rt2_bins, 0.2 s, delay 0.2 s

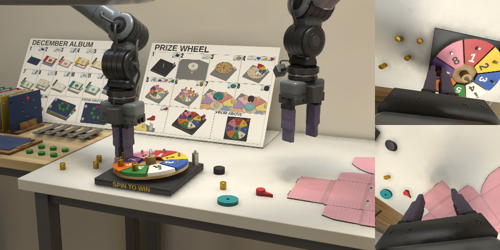R 382 -322 112, 0 0 -100, 86 -52 0, 66. L 270 71 55, 0 0 -100, 0 -100 0, 13. Base. Camera -765 -542 421, 89 39 -24, 40 -92 -1

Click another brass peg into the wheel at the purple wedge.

0 128 128 128 128 128 128 76 128 127 126 128 128 128 255 128 128 128
